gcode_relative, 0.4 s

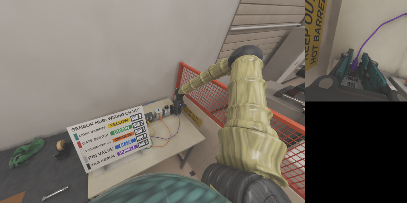R 667 -560 924, -9 0 -100, 1 100 0, 26. Base. Camera 127 -37 1676, 69 -32 -65, -42 -91 0

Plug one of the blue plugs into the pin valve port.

G91 G1 X-2.0 Y0.3 Z11.1 A-0.1 B-0.2 C0.0 S26.6
